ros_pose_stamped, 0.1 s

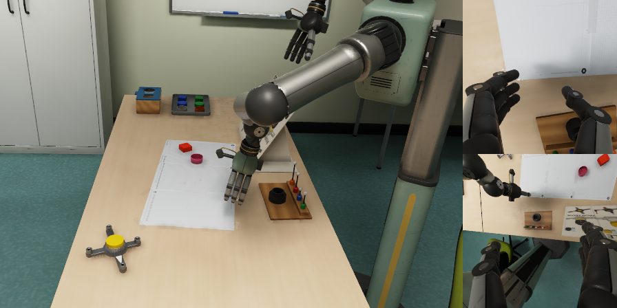R 338 -29 1204, 9 42 -90, 56 -77 -30, 126, tips 0 -75 145, 23 74 147, 0 74 147, -23 74 147. L 397 300 827, 17 11 -98, 27 -96 -6, 69, tips 0 45 145, 23 -41 147, 0 -41 147, -23 -41 147. Base. Camera -70 1449 1610, 35 -81 -46, -90 -42 6
right_pose: {position: {x: 0.3380, y: -0.0287, z: 1.2037}, orientation: {x: -0.935, y: -0.277, z: -0.107, w: 0.195}}
right_gripper: {position: 0.1261}
right_thumb: {thumb_x: 0.0000, thumb_y: -0.0753, thumb_z: 0.1451}
right_index: {index_x: 0.0230, index_y: 0.0736, index_z: 0.1467}
right_middle: {middle_x: 0.0000, middle_y: 0.0736, middle_z: 0.1467}
right_ring: {ring_x: -0.0230, ring_y: 0.0736, ring_z: 0.1467}
left_pose: {position: {x: 0.3971, y: 0.3002, z: 0.8268}, orientation: {x: -0.986, y: -0.131, z: -0.090, w: 0.041}}
left_gripper: {position: 0.0690}
left_thumb: {thumb_x: 0.0000, thumb_y: 0.0455, thumb_z: 0.1452}
left_index: {index_x: 0.0230, index_y: -0.0412, index_z: 0.1469}
left_middle: {middle_x: 0.0000, middle_y: -0.0412, middle_z: 0.1470}
left_ring: {ring_x: -0.0230, ring_y: -0.0411, ring_z: 0.1468}
base: {forward: 0.0000, left: 0.0000, turn_left: 0.000}

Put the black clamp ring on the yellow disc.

right_pose: {position: {x: 0.3382, y: -0.0290, z: 1.2036}, orientation: {x: -0.935, y: -0.277, z: -0.108, w: 0.195}}
left_pose: {position: {x: 0.3656, y: 0.2534, z: 0.8231}, orientation: {x: -0.994, y: -0.088, z: -0.059, w: 0.025}}
left_gripper: {position: 0.0682}
left_thumb: {thumb_x: 0.0000, thumb_y: 0.0451, thumb_z: 0.1451}
left_index: {index_x: 0.0230, index_y: -0.0416, index_z: 0.1464}
left_middle: {middle_x: 0.0000, middle_y: -0.0416, middle_z: 0.1465}
left_ring: {ring_x: -0.0230, ring_y: -0.0419, ring_z: 0.1468}
base: {forward: 0.0001, left: 0.0001, turn_left: 0.000}
